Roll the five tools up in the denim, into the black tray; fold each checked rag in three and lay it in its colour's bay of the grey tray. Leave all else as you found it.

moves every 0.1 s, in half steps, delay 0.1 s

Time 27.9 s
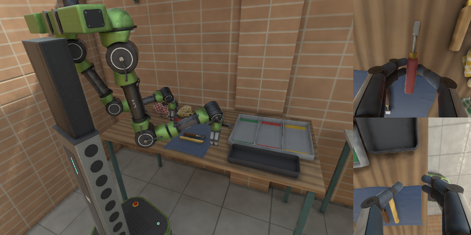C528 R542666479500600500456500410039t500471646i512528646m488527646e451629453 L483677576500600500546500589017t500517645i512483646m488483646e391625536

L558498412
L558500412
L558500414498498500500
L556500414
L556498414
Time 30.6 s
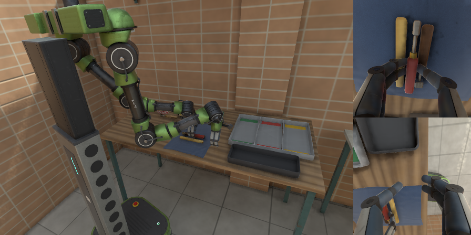C528 R543666479500600500456500410039t500471646i512528646m488527646e451629453 L514684532500600500544500590017t500517645i512483646m488483646e422608522

L498498500500502500500t500494498i500506498m500506498
Lt500501500i500501500m500501500
Lt500502500i500498500m500498500
Lt500502500i500497500m500497500
Lt500503500i500496500m500496500
hold
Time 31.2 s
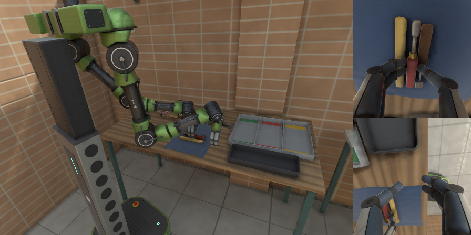C528 R542666479500600500456500410039t500471646i512528646m488527646e451629453 L514684532500600500545500589022t500520645i512481647m488481647e422608522

Lt500503500i500497500
hold
Lm500499500
Lt500501500
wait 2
L494482500t500501500
L492466504t500502500i500498500m500498500
L484448520500498500500
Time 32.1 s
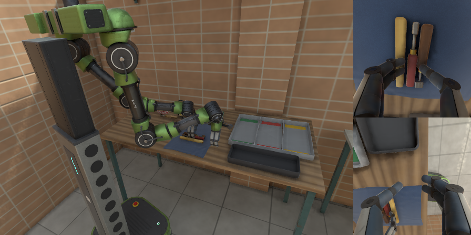C528 R543666479500600500456500410039t500471646i512528646m488527646e451629453 L514684532500600500545500589029t500523645i512477647m488477647e422608522

L474442538t500502500
L462454562
L454470578t500501500i500499500m500499500
L450486588500498500500
L448494590t500501500i500499500m500499500
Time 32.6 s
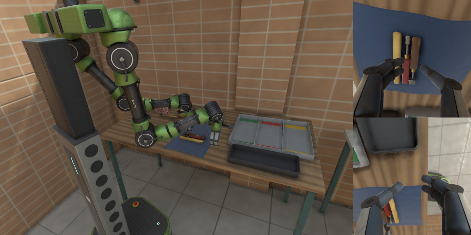C528 R542666479500600500456500410039t500471646i512528646m488527646e451629453 L509675541500600500544500590034t500526645i512475647m488475647e413615527

L448498592
L448500592t500501500i500499500m500499500
L448500594t500501500i500499500
L448500594500498500500t500501500i500499500m500498500
L448498592t500501500i500499500
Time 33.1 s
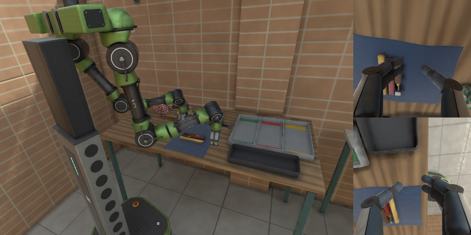C528 R542666479500600500456500410039t500471646i512528646m488527646e451629453 L499675560500600500543500590036t500527645i512474647m488474647e404620533

L448500592t500501500i500498500
L450498592t500501500i500499500
L450500594t500501500i500499500m500499500
L450498594t500501500i500499500
L448498594500498500500t500501500
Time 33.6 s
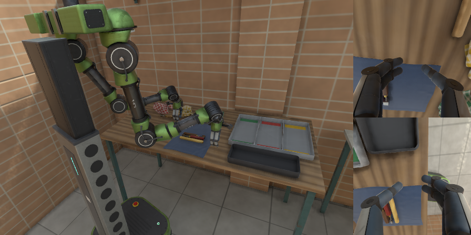C528 R542666479500600500456500410039t500471646i512528646m488527646e451629453 L490675577500600499543501590039t500528645i512473647m488473647e399622537

L446498592t500501500
L448498592t500501500i500499500m500499500
L448498592t500501500i500499500
L448498592502498500500t500501500i500498500m500498500
L448500594t500501500
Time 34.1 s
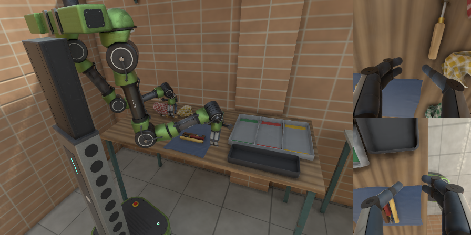C528 R542666479500600500456500410039t500471646i512528646m488527646e451629453 L479675597500600499542501591041t500530645i512472647m488472647e394623543

L450506590
L460520576500498500500
L470532558
L482538538
L488536522502498498500
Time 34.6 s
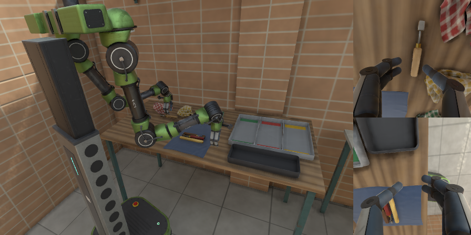C528 R542666479500600500456500410039t500471646i512528646m488527646e451629453 L472677612500600499541501591043t500530645i512470647m488470647e393622547

L494524512
L496512504
L496504500500500500500
hold
hold
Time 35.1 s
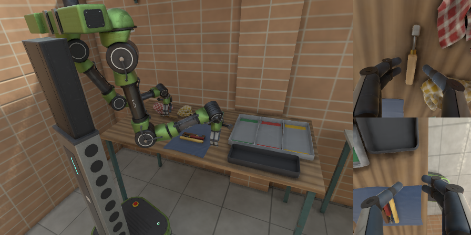C528 R542666479500600500456500410039t500471646i512528646m488527646e451629453 L471682615501600500540500592043t500530645i512470647m488470647e392622548

hold
L500508500
L500518500500502500500
L502528500
L500534498502504500500
L500532498
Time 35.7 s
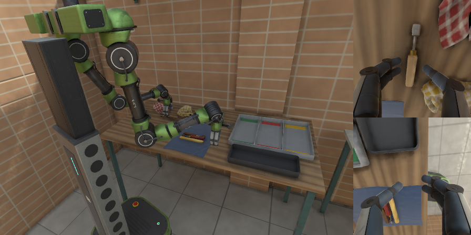C528 R542666479500600500456500410039t500471646i512528646m488527646e451629453 L471685615500600499541501591043t500530645i512470647m488470647e393622549

L500526498
L500516498
hold
L498502500
hold
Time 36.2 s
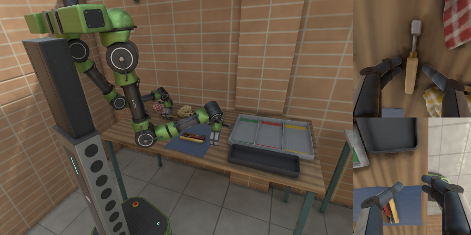C528 R542666479500600500456500410039t500471646i512528646m488527646e451629453 L471689615500600500542500591043t500530645i512470647m488470647e393622549

hold
Lt500495500i500506500m500506500
hold
Lt500495500
Lt500495500i500506500m500506500
Lt500495500i500506500m500506500
